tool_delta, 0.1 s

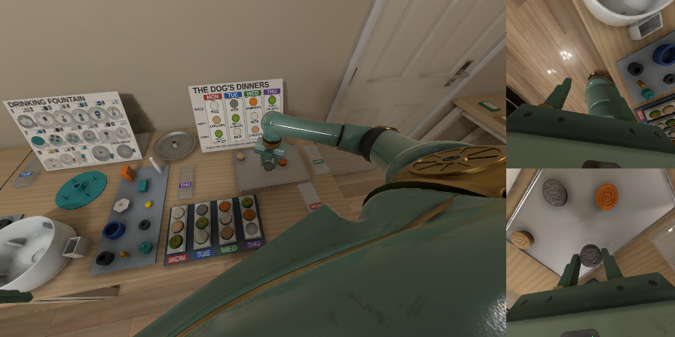R 65 556 436, 0 100 0, 94 0 -33, 39. L -535 476 -40, 0 100 0, 55 0 83, 69. Base. Camera 636, 0 80 60, 100 0 0

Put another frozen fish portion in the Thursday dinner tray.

R448504498499499488496 L500500500 B500500500
